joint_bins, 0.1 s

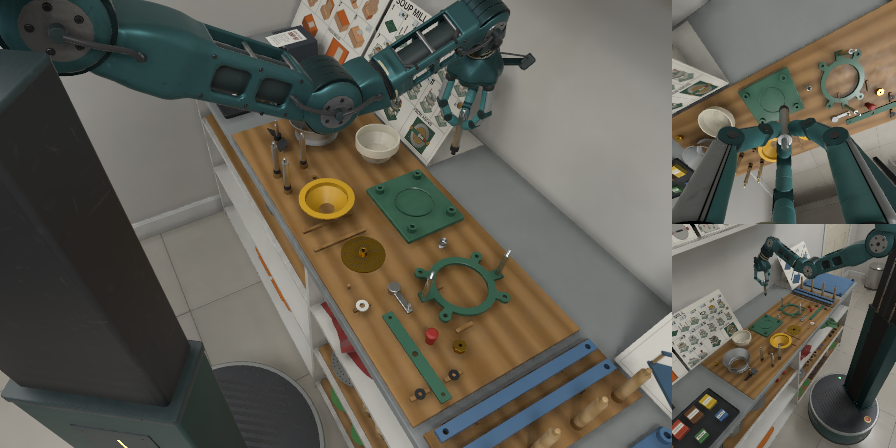R joints 57 52 61 23 -81 145, 437 -480 296, -2 1 -100, -94 34 2, 10, tips 0 -13 152, 12 7 152, -11 6 152. Torso joints 811. Base. Camera -348 -338 864, 65 8 -76, 13 -99 0

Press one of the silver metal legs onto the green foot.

130 134 114 129 135 128 0 128 128 128 128 128 128 128 128 128 128 128 128 128
